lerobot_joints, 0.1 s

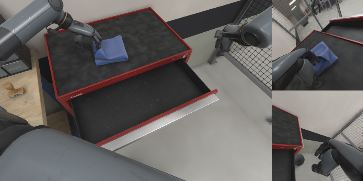R joints 68 66 -59 100 -124 62 -128, 630 -136 1092, 13 1 -99, 99 6 13, 26, tips 17 25 123, 25 68 125, 6 68 125, -14 68 121. L joints 14 72 -8 96 99 -70 -45, 544 410 1009, 0 0 -100, -59 81 1, 52, tips 17 -12 123, 27 -81 125, 6 -81 125, -16 -81 121. Torso joints 733. Camera 115 24 1473, 50 18 -84, 34 -94 0
{"right_j1.pos": 68.0, "right_j2.pos": 66.0, "right_j3.pos": -59.3, "right_j4.pos": 100.4, "right_j5.pos": -124.0, "right_j6.pos": 62.4, "right_j7.pos": -127.9, "right_grip.pos": 27, "right_thumb_x.pos": 17.0, "right_thumb_y.pos": 25.3, "right_thumb_z.pos": 123.4, "right_index_x.pos": 25.4, "right_index_y.pos": 68.1, "right_index_z.pos": 124.7, "right_middle_x.pos": 5.6, "right_middle_y.pos": 67.9, "right_middle_z.pos": 124.9, "right_ring_x.pos": -14.5, "right_ring_y.pos": 68.3, "right_ring_z.pos": 121.1, "left_j1.pos": 13.9, "left_j2.pos": 72.4, "left_j3.pos": -8.2, "left_j4.pos": 95.8, "left_j5.pos": 99.0, "left_j6.pos": -69.9, "left_j7.pos": -44.7, "left_grip.pos": 55, "left_thumb_x.pos": 16.9, "left_thumb_y.pos": -12.2, "left_thumb_z.pos": 123.4, "left_index_x.pos": 26.7, "left_index_y.pos": -81.2, "left_index_z.pos": 125.0, "left_middle_x.pos": 5.6, "left_middle_y.pos": -80.8, "left_middle_z.pos": 124.6, "left_ring_x.pos": -15.6, "left_ring_y.pos": -81.1, "left_ring_z.pos": 121.2, "t1.pos": 732.6}

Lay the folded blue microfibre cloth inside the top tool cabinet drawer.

{"right_j1.pos": 68.0, "right_j2.pos": 66.0, "right_j3.pos": -59.3, "right_j4.pos": 100.4, "right_j5.pos": -124.0, "right_j6.pos": 62.4, "right_j7.pos": -127.9, "right_grip.pos": 27, "right_thumb_x.pos": 17.0, "right_thumb_y.pos": 25.4, "right_thumb_z.pos": 123.4, "right_index_x.pos": 25.4, "right_index_y.pos": 68.1, "right_index_z.pos": 124.7, "right_middle_x.pos": 5.6, "right_middle_y.pos": 68.0, "right_middle_z.pos": 125.0, "right_ring_x.pos": -14.6, "right_ring_y.pos": 68.0, "right_ring_z.pos": 120.4, "left_j1.pos": 13.8, "left_j2.pos": 73.9, "left_j3.pos": -6.6, "left_j4.pos": 96.6, "left_j5.pos": 100.4, "left_j6.pos": -71.3, "left_j7.pos": -43.9, "left_grip.pos": 55, "left_thumb_x.pos": 17.0, "left_thumb_y.pos": -11.8, "left_thumb_z.pos": 123.6, "left_index_x.pos": 26.8, "left_index_y.pos": -81.1, "left_index_z.pos": 125.0, "left_middle_x.pos": 5.6, "left_middle_y.pos": -80.9, "left_middle_z.pos": 124.1, "left_ring_x.pos": -16.1, "left_ring_y.pos": -81.1, "left_ring_z.pos": 121.2, "t1.pos": 732.5}
